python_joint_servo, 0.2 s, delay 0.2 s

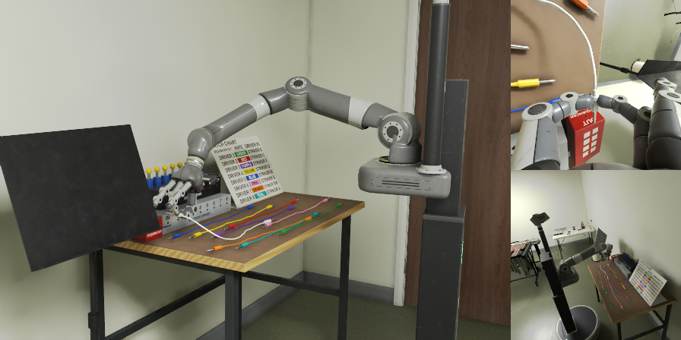R joints 13 70 53 75 -39 47 -69, 710 340 92, 5 54 -84, 9 84 54, 5, tips 0 -16 157, 30 106 171, 0 12 159, -30 100 175. Torso joints 787. Base. Camera -202 1986 545, 36 -92 -16, -93 -37 1
arm.servo_j([0.222, 1.215, 0.925, 1.308, -0.674, 0.819, -1.203])
arm.gripper.move(0.005)
arm.move_thumb(0.000, -0.016, 0.157)
arm.move_index(0.030, 0.106, 0.171)
arm.move_middle(0.000, 0.012, 0.159)
arm.move_ring(-0.030, 0.100, 0.175)
torso.move(0.787)
base.move(0.000, 0.000, 0.000)

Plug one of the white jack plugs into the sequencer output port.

arm.servo_j([0.188, 1.338, 0.912, 1.217, -0.660, 0.727, -1.201])
arm.gripper.move(0.000)
arm.move_thumb(0.000, -0.001, 0.147)
arm.move_index(0.030, 0.106, 0.172)
arm.move_middle(0.000, -0.014, 0.142)
arm.move_ring(-0.030, 0.100, 0.174)
